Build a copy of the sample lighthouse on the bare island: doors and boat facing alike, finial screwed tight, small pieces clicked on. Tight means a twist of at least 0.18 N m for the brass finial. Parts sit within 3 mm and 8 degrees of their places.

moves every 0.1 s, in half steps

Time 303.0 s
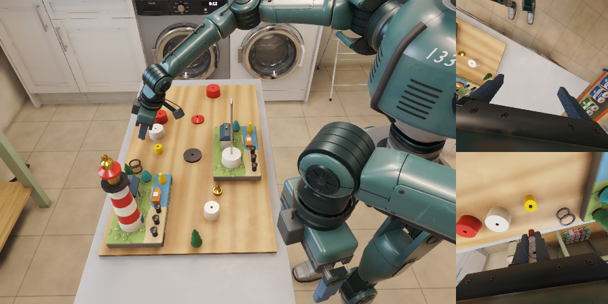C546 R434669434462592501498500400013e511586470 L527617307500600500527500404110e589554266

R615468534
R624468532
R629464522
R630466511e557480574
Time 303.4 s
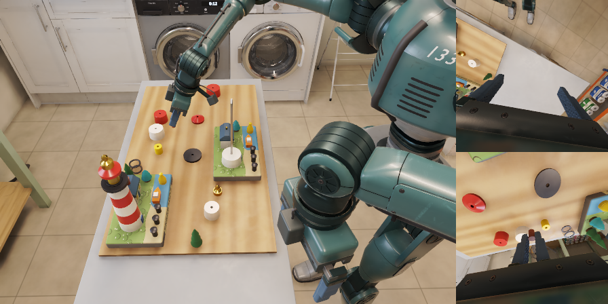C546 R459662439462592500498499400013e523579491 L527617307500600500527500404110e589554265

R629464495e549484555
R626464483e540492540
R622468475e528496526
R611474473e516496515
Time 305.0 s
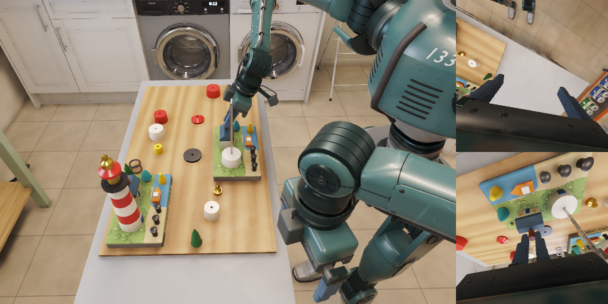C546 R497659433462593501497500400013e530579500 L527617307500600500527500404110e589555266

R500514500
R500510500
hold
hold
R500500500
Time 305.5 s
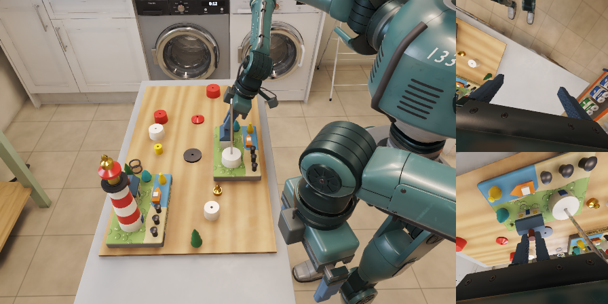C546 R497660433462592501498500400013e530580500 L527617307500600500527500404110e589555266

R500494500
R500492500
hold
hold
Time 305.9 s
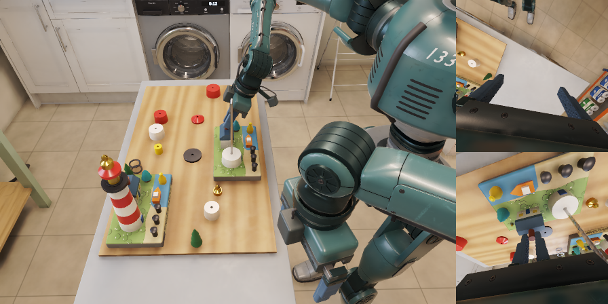C546 R497660433462593501498500400013e530579500 L527617307500600500527500404110e589555266

hold
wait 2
R500504500
R500508500
hold
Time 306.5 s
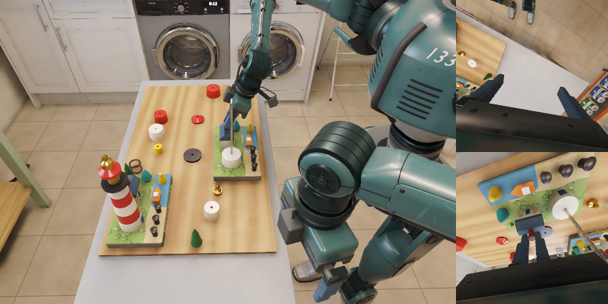C546 R497660433462593501498500400013e530580500 L527617307500600500527500404110e589555266

R500502500
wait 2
R500502500500500500515
R500502500500500500509
hold
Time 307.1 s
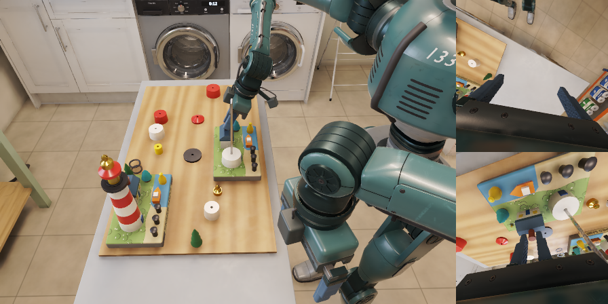C546 R497661433462593501498500400022e530580500 L527617307500600500527500404110e589555266

R500500500
R500488500
R503466500
R493438502500496497500
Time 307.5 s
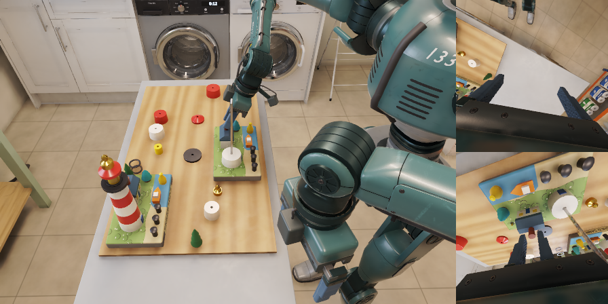C546 R497658433462593501498500400022e531579500 L527617307500600500527500404110e589555266

R477412507500492497500e526464522
R460400497501486496519
R449402474502478494500
R448424440502472491519
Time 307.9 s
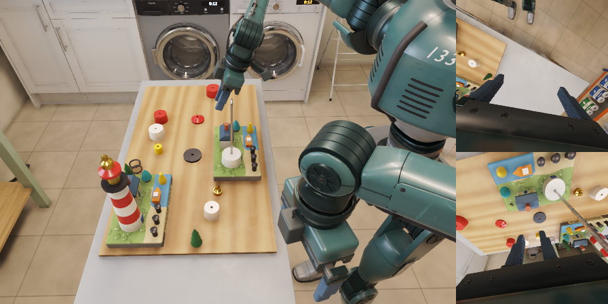C546 R490638431465594497508500400034e533572502 L527617307500600500527500404110e589554266

R453452409502468491500
R463480389502468491500e431470410
R471498380503468492500e432478398
R479514379502468494500e440490397
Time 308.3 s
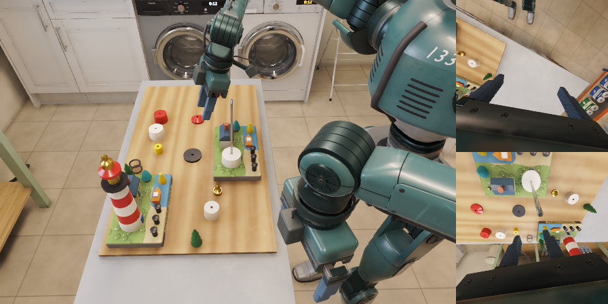C546 R481632410472596492530500405044e519565484 L527617307500600500527500404110e589554266

R485528381502468494500
R488540383502468494500
R492552388503468492500
R495564394503468492500
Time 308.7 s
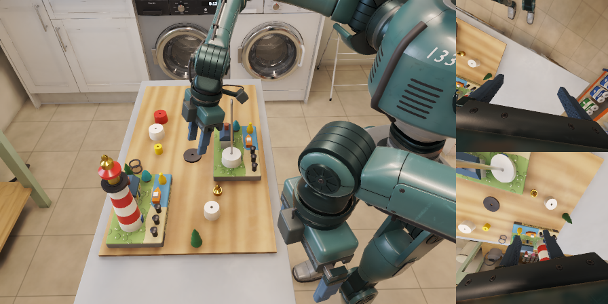C546 R479640386480597488552500414044e510569462 L527617307500600500527500404110e589554266

R499570396504468495500e480542394
R502576401504468495500e488546390
R504578402504468495500e497554392
R503580407504470495500e507562398
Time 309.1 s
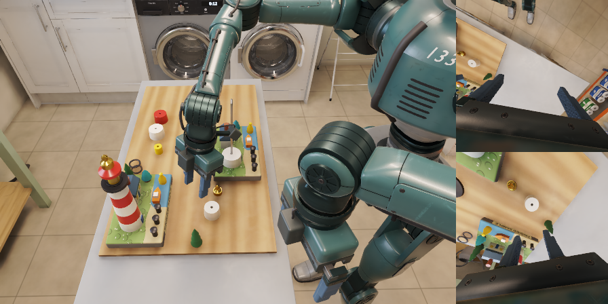C546 R479655364487598488570500428044e507578439 L527617307500600500527500404110e589554266

R502578414505474496500e517562398
R501570436504480498500e520558417
R499558462501488498500e519544449
R496540485
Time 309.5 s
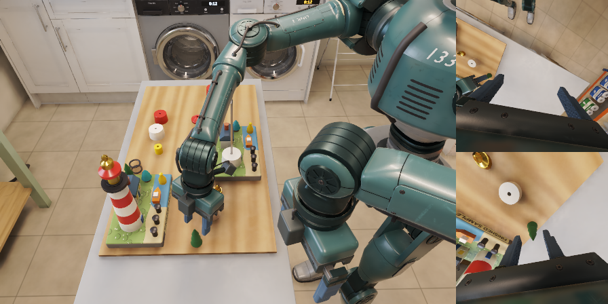C546 R479669350492599489580499440044e510590422 L527617307500600500527500404110e589555266

hold
R500506500
hold
hold
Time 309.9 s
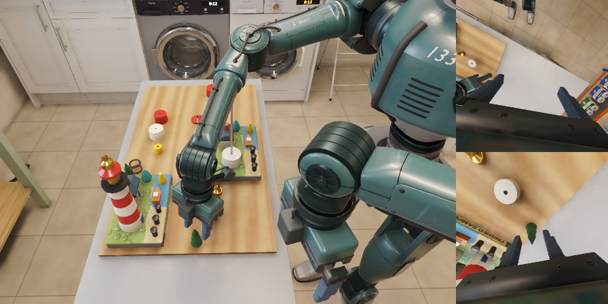C546 R479672350492599489580500440044e511592421 L527617307500600500527500404110e589554266

R497516500
R497534498
R496548495
R495550496
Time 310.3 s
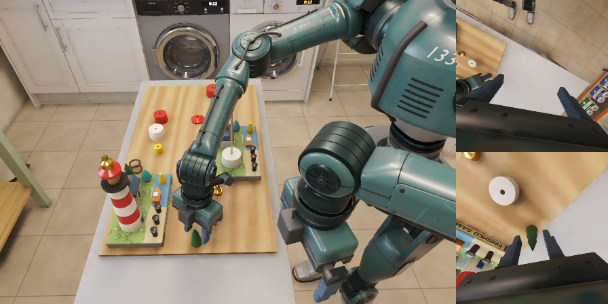C546 R478678350492599489580500440044e512596419 L527617307500600500527500404110e589554266

R497544498
R497532498
R500516497
hold
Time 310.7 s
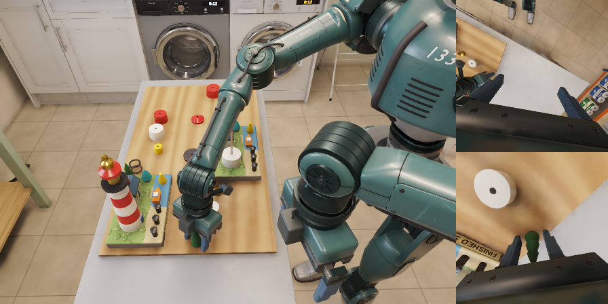C546 R478684349492599489580500440044e515601416 L527617307500600500527500404110e589554266

hold
R499500502500498500460
R499500502500498500460
R500500500500500500460
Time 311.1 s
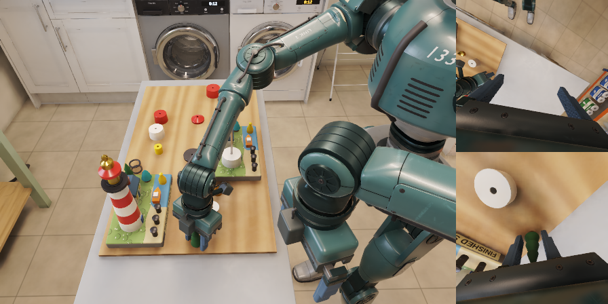C546 R478684349492599489580500440032e515601416 L527617307500600500527500404110e589554266

R500500500500502500467
hold
hold
R500498500
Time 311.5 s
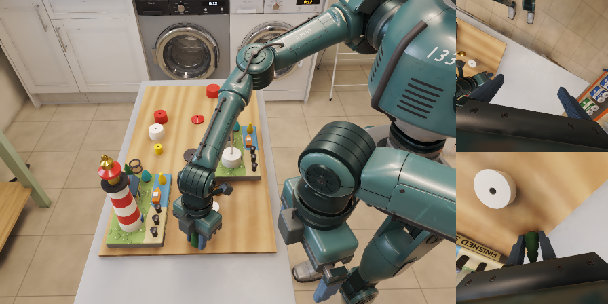C546 R478684349492599489580500440028e515601416 L527617307500600500527500404110e589554266

R500486500
R500470500
R500452500e486464512
R500446500
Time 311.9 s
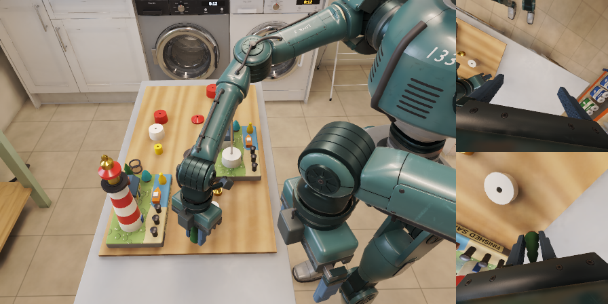C546 R478677349491599488580500440028e513597418 L527617307500600500527500404110e589554266

R500462500
hold
hold
hold
hold
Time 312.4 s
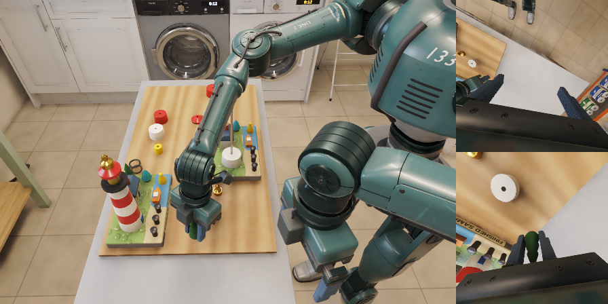C546 R478674349492599489580500440028e512594419 L527617307500600500527500404110e589555266

R495498516500492500500
R489496537500484500500
R482492564500476500500
R477488583500468500500
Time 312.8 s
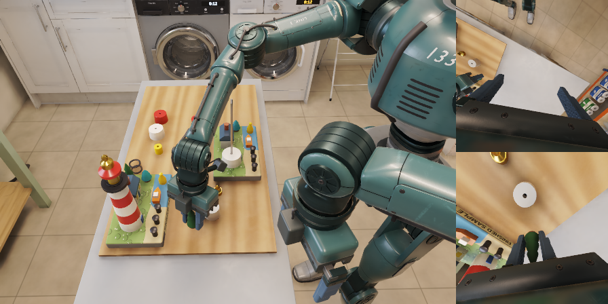C546 R475673358493599488587500451028e510593426 L527617307500600500527500404110e589555266

R472486597500462500500e482482590
R471486601501458498500e489482587
R473488602501458498500e494486584
R474488603501458498500e502488587
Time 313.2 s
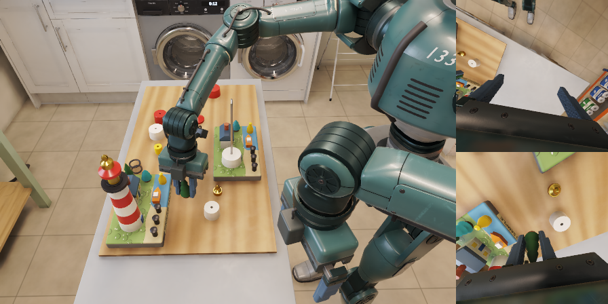C546 R470670379497599486598500478028e507589445 L527617307500600500527500404110e589554266

R477490606500458500500e504494584
R481490608500458500500e510494583
R488492609501458498500e514496578
R492492610501460498500e518494576
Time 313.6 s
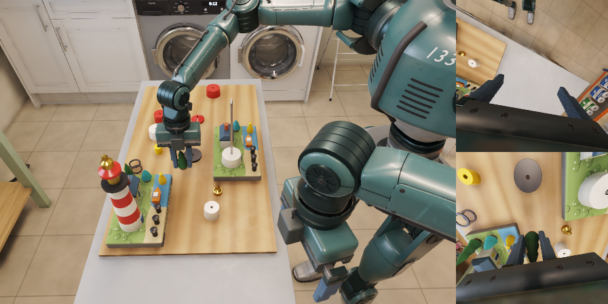C546 R466668402501599486600500508028e509588462 L527617307500600500527500404110e589554266

R497496610500460500500e524494578
R503496612498460499500e526494575
R510498613498462499500e530492573
R514500614501462498500e537496573
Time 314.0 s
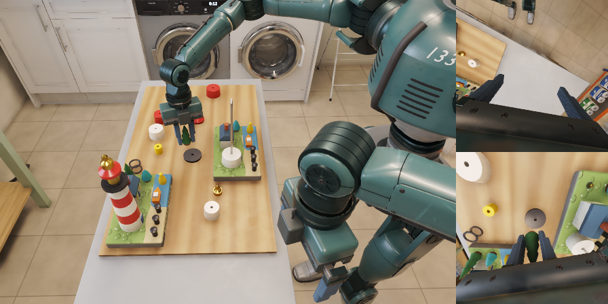C546 R467667425505599486594500535028e515586479 L527617307500600500527500404110e589554266

R523498608500460500500e540496570
R534500604500460500500
R554500591500460500500
R576504572501460498500
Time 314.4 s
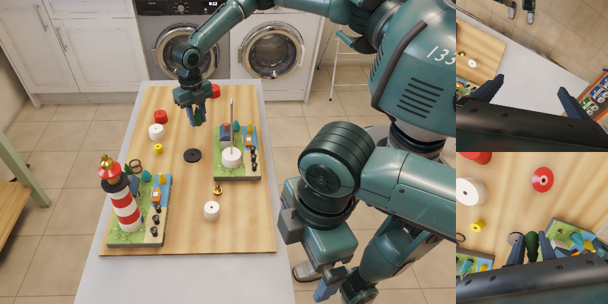C546 R476667446508599488580501560028e525585494 L527617307500600500527500404110e589554265

R591504536501466498500
R594510506501474498500
R569520492500484500500
R538526493500492500500
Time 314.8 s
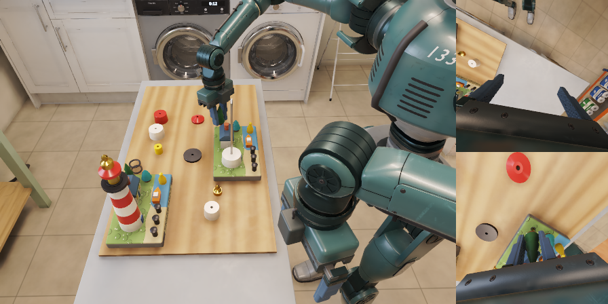C546 R492670447510599490568501573028e533585503 L527617307500600500527500404110e589554265

R512520497
hold
R500500500
hold
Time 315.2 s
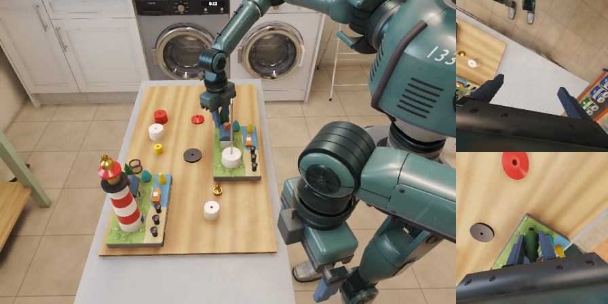C546 R493672447510599490568500573028e533586503 L527617307500600500527500404110e589554265

R499502502
R499512502
R499524502
R499528502e490500493
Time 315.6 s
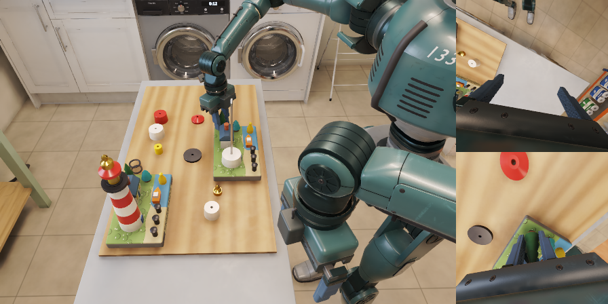C546 R493675448510599490568500573028e533587502 L527617307500600500527500404110e589554265

R500524500e492500494
R500514500
hold
hold
hold
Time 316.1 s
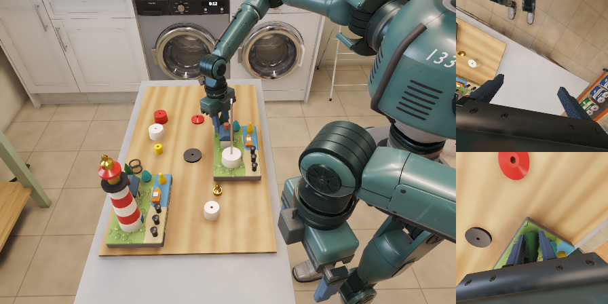C546 R493677447509599490568501573028e532587501 L527617307500600500527500404110e589555266

R502500501
R502498501
R502496501
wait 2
R500496500501500498514
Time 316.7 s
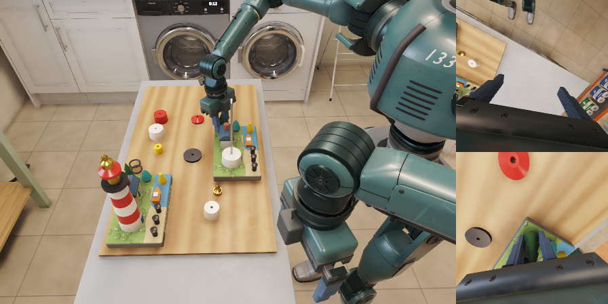C546 R493677447509599490568501573028e532587502 L527617307500600500527500404110e589555266

R500496500501500498510
hold
R500500500
R499490502
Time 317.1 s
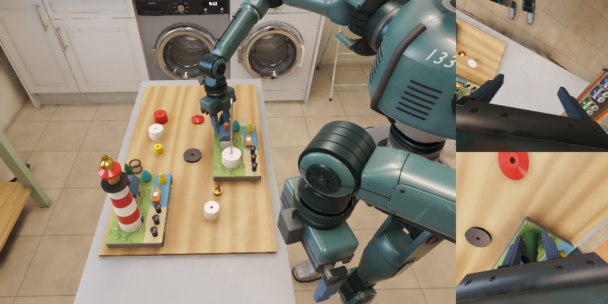C546 R493677447510599490568500573038e532587501 L527617307500600500527500404110e589555266

R499470502
R497444508498502499500
R497428518497506498500
R495438544493514492513
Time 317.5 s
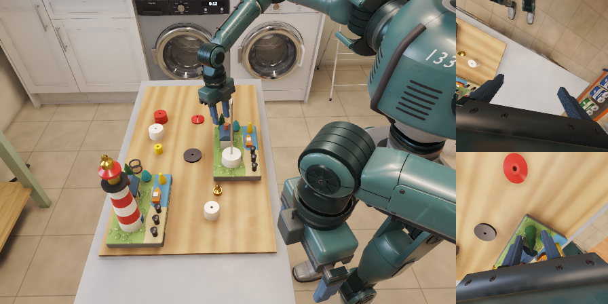C546 R492667449510599489570501572038e535584505 L527617307500600500527500404110e589555266

R493472572488526489500
R491502591484536485520
R491512598481540485500
R488512599480538487508e534498521
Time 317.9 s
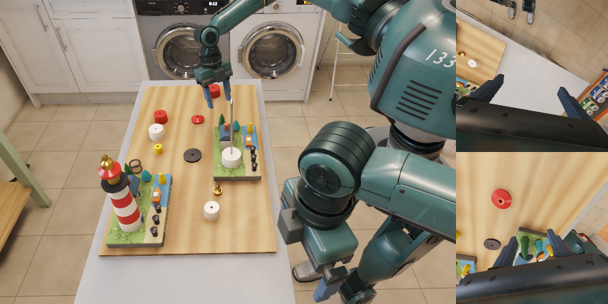C546 R491664466515596476584500554060e545584511 L527617307500600500527500404110e589555266

R488512599480538490500e525498514
R485510596479538491503
R485512599479540491500
R483510598478540493500
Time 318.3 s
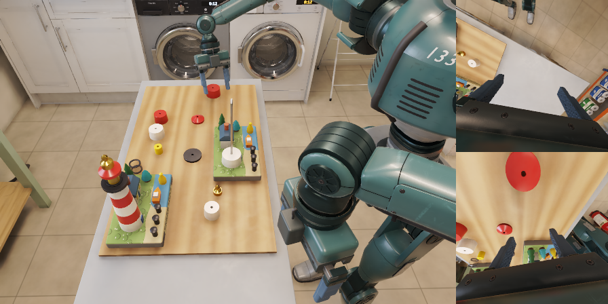C546 R488666487512590458596500529069e549585513 L527617307500600500527500404110e589554266

R483510598478538496500
R481512594478536496500
R482516587480536497500
R483522565484528501500
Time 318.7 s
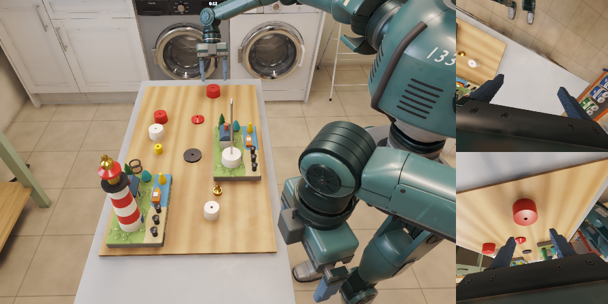C546 R485669507502581442600499502069e544590510 L527617307500600500527500404110e589554266

R490528533490518503500
R496526509
R499514502500504500500
hold
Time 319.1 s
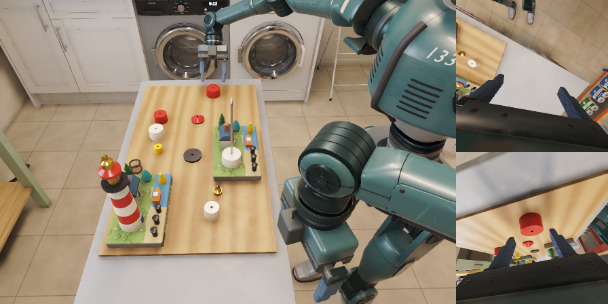C546 R484673511496579438600500494069e541596507 L527617307500600500527500404110e589554266

hold
R501512496
R501526488e500522497
R500536483e499530494
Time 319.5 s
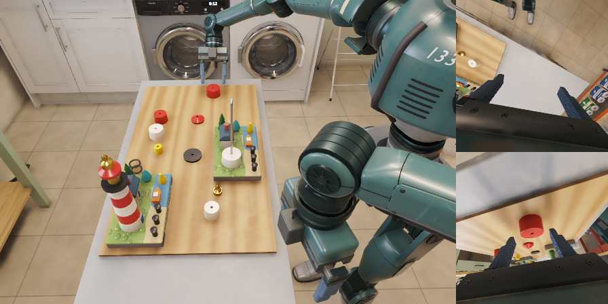C546 R484675510496579439600500494069e541597506 L527617307500600500527500404110e589554266

R502540484
R500534483500500500500
R500524487
R499512494
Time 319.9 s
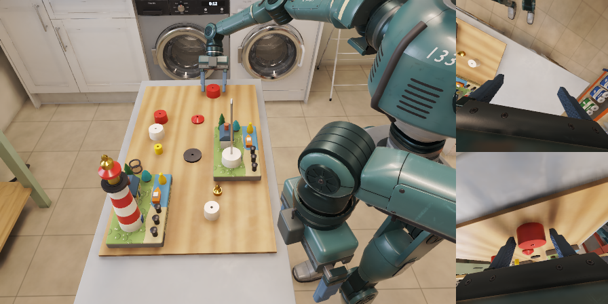C546 R484682507496579439600500494069e540602505 L527617307500600500527500404110e589554266

hold
R500500500
R500500500500500500460
R500500500500500500460
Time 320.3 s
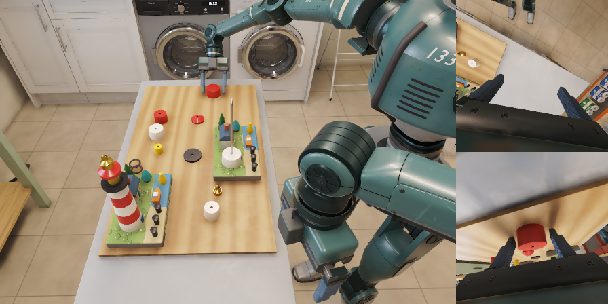C546 R484683507496579439600500494064e540602505 L527617307500600500527500404110e589554266

R500500500500500500460
R500500500500500500460
R500498500500500500490
R500482500500500500490
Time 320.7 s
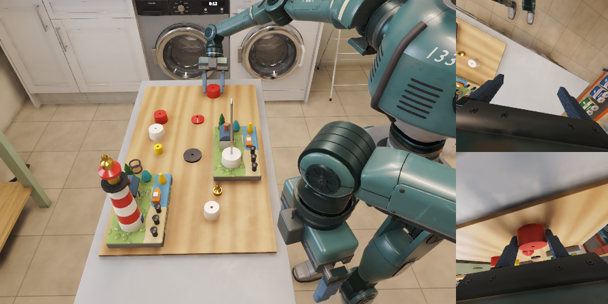C546 R484683507496579439600500494054e540602505 L527617307500600500527500404110e589554266

R500462500500500500490e522476524
R502442501
R502434501
R500454500
